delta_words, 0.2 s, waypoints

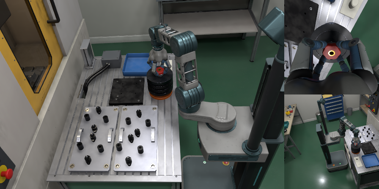R 10 1027 1237, 1 100 0, 88 -1 -47, 48, tips 0 -32 156, 32 0 157, 0 34 157, -35 0 157. Base. Camera 1203, -6 70 71, 100 9 0

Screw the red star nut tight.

R left 1 down 1 away 1 tipaway 0 close 14t500505499i491501497m500490497r509501497 B500500500
